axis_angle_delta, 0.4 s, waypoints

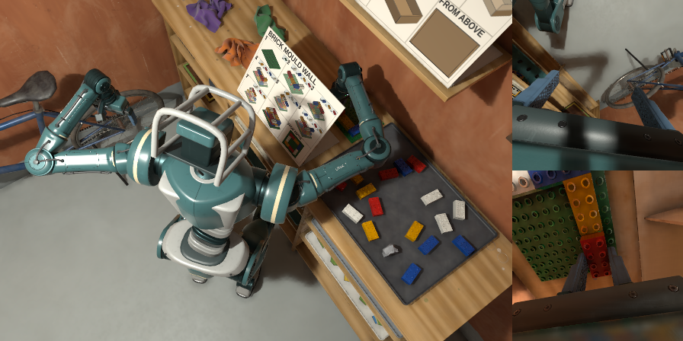R 528 -317 43, 0 1 -100, -76 65 1, 31. L 200 424 117, 0 0 -100, 0 100 0, 110. Base. Camera -392 -274 1320, 40 13 -91, 29 -96 0

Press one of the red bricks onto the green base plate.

right position: -0.1 -0.1 -1.2; gripper: 2.3
base: 0.0 0.0 0.0
